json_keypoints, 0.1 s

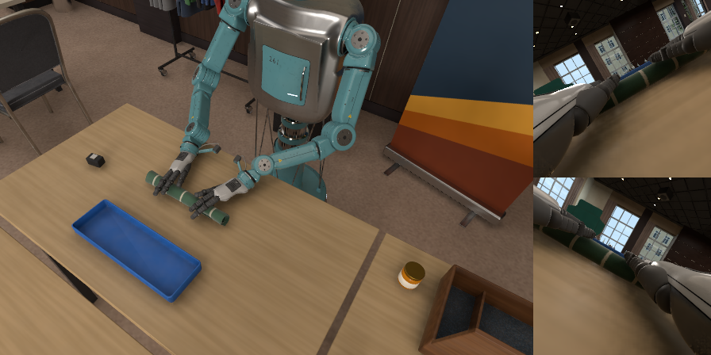R 654 -66 802, 49 30 -82, 86 1 52, 29, tips 55 104 74, 27 144 97, 4 153 102. L 653 60 803, 48 -31 -82, -86 2 -51, 29, tips 56 -104 74, 27 -143 97, 5 -153 102. Base. Camera 1121 553 1691, -58 -35 -74, -56 83 4
{"right": {"points": [594.8, -102.8, 900.1, 632.7, -66.6, 789.4, 674.6, -66.1, 814.8], "thumb": [55.5, 104.1, 74.3], "index": [26.7, 143.6, 97.1], "middle": [4.3, 152.8, 102.3]}, "left": {"points": [595.5, 97.9, 901.5, 632.2, 60.9, 790.6, 674.3, 59.7, 815.9], "thumb": [55.8, -104.0, 74.2], "index": [26.8, -143.1, 96.9], "middle": [4.8, -153.1, 101.8]}, "base": [0.0, 0.0, 0.000]}

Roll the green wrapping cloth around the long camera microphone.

{"right": {"points": [627.4, -103.4, 898.5, 664.9, -67.0, 787.8, 706.1, -66.6, 812.3], "thumb": [56.6, 104.1, 74.3], "index": [26.2, 143.5, 96.5], "middle": [3.0, 150.3, 105.5]}, "left": {"points": [627.8, 97.6, 900.6, 664.3, 60.3, 789.9, 706.0, 59.3, 814.6], "thumb": [55.6, -104.0, 74.3], "index": [26.8, -143.6, 96.5], "middle": [4.4, -151.8, 103.1]}}
